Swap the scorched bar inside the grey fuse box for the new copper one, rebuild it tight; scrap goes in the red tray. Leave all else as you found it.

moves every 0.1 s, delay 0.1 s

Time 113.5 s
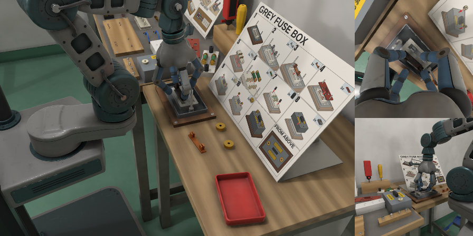C541 R499640450510599504532500405060t500460657i534500656m500540657r466500656e434562408

R500468500e499501495
R500466499e501500496
R501468496e501500498
R505475487500501501500
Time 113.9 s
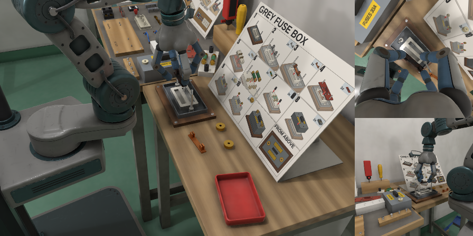C541 R500627449510599504532500405060t500460657i533500656m500540657r466500656e433562406

R509484475499502502500
R513494461499502502500
R515503453500503502500
R517508446500504502500
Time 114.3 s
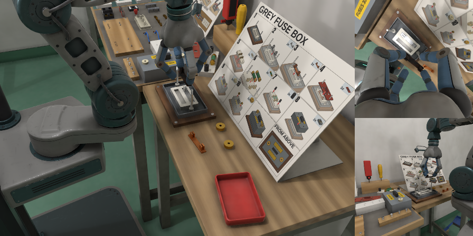C541 R504623435508600503529501404060t500460657i533500656m500540657r466500656e432562405

R519509443499504502500
R519509442499504502500
R519509441499504501500
R520509441499504501500e520493490
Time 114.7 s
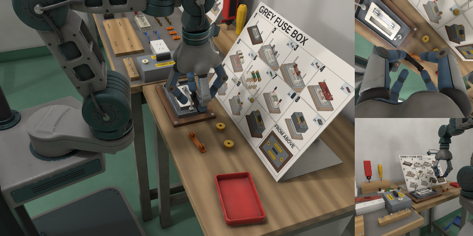C541 R511627413505600503524501403060t500460657i533500656m500540657r466500656e435560404

R520509442499504502500e524494487
R519510442499504502500e527495485
R519510442499504501500
R518509444498504501500
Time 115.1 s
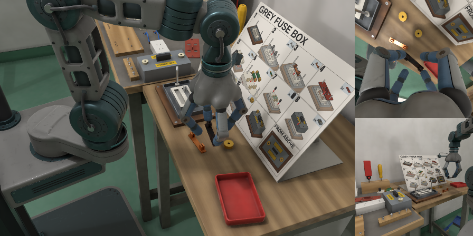C541 R519631389502600502519502402060t500460657i533500656m500540657r466500656e445557399

R517509448498503501500
R515511455499503501500
R512514463
R509518475499502500500
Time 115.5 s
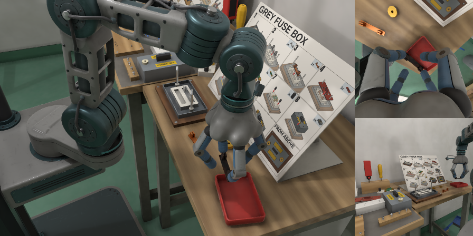C541 R526636366500600502514502401060t500460657i533500656m500540657r466500656e460557390

R506520485
R503517493
R501512498
R500506501499500500500
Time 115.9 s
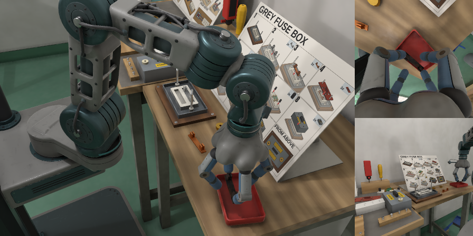C541 R528643361500600501512501401060t500460657i533500656m500540657r466500656e463558387

hold
hold
R500499500
hold
R500502500
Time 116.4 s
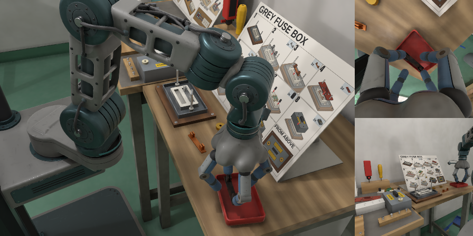C541 R528644362500600500513500401060t500460657i533500656m500540657r466500656e464558388

R499507499
R499512498
R499514499
R499513500
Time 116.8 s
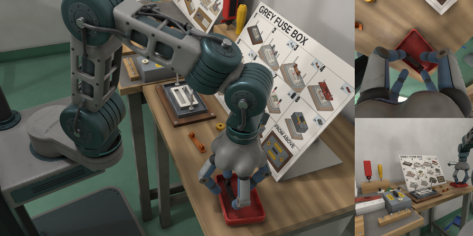C541 R527648361500600500512500401060t500460657i533500656m500540657r466500656e465558387

R499510501
R500506500
R500502500
hold
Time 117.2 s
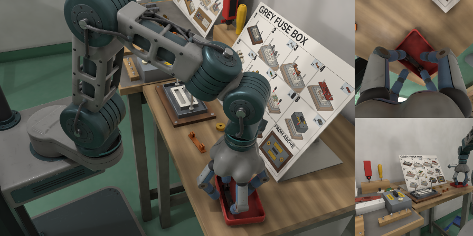C541 R527651361500600500513500401060t500460657i533500656m500540657r466500656e466558387

hold
Rt500502499m500497499
R500499500t500501500m500501500
Rt500498500i502500500m500502500r498500500
Rt500495500i505500500m500504500r495500500
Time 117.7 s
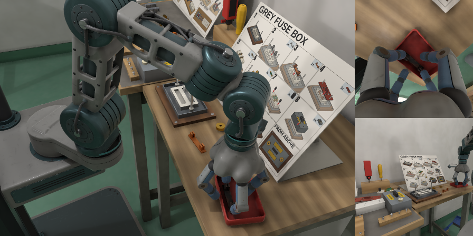C541 R527651361500600500513500401062t500460657i533500656m500541657r466500656e465558387

Rm500504500
Ri507500501m500503500r494500501
Ri507500501r494500501
R500495500t500499500i506500501m500501500r494500501
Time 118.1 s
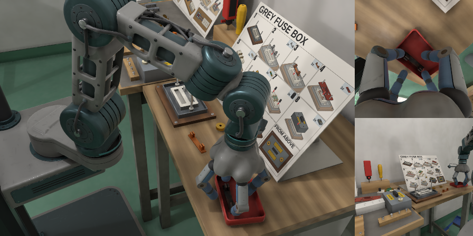C541 R527651361500600500513500401070t500455657i539500656m500544657r461500656e465558387

R500488500i505500501r495500501
R499479502500499500500
R498474506
R495475516500497500500
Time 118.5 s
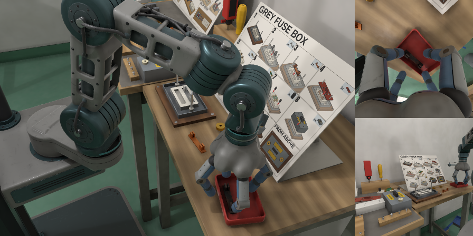C541 R527645362500600500513500401071t500455657i545500657m500545657r455500657e462558388

R489482530500494500500e480496511
R484491543500490500500
R481498551500488500500
R481502555501488501500
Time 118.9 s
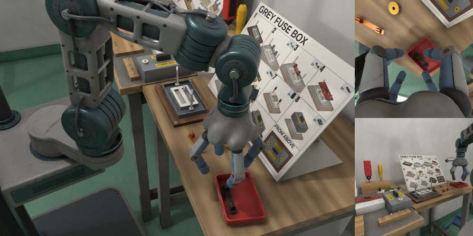C541 R522638376501600500523500403071t500455657i545500657m500545657r455500657e452556395

R481502555501488501500
R482503551501489501500
R484506545500490501500
R488511534500493500500
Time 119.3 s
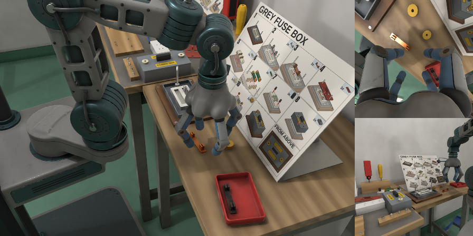C541 R514639398500600500539500408071t500455657i545500657m500545657r455500657e443557401

R491516522501495500500
R495517512
R498515506
R499510502
